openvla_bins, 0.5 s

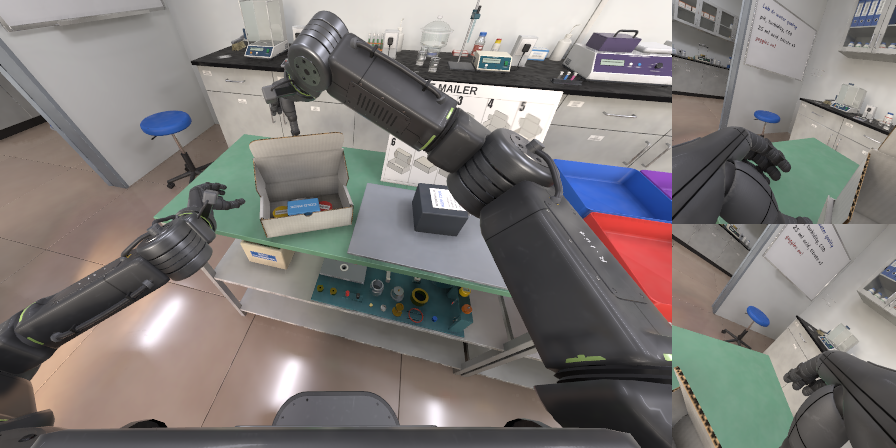R -110 -218 489, -14 49 86, -54 -77 34, 81, tips 14 -7 103, 18 88 105, 3 89 105, -11 90 102, -24 88 85. L -235 -64 500, 40 -24 88, 83 50 -24, 45, tips 13 -10 104, 18 -68 105, 3 -69 105, -11 -68 102, -23 -71 92. Base. Head 0 48. Camera 1271, 0 -67 -75

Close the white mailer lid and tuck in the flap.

128 128 128 128 128 128 255 127 129 128 128 128 128 128 128 128 128 128 128 128 128 128 126 124 135 97 130 177 172 128 131 128 128 125 128 129 126 128 128 125 128 128 126 128 128 128 128 128 128
